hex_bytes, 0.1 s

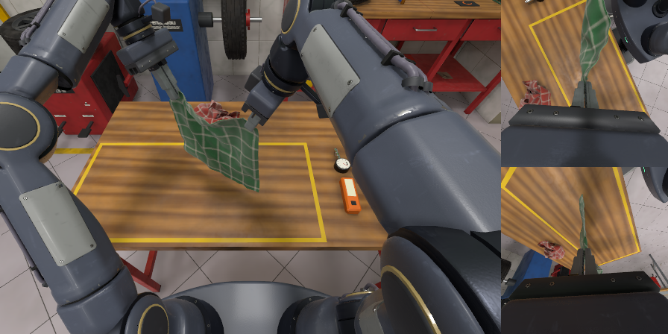R 4 326 367, -35 91 21, -50 0 -87, 3. L -177 325 469, 36 91 -21, -50 0 -87, 3. Base. Head 0 52. Camera 616, 0 79 61, 100 0 0

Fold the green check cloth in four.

800800800800800800F6C7FB8017FD800800800F67800800800800800
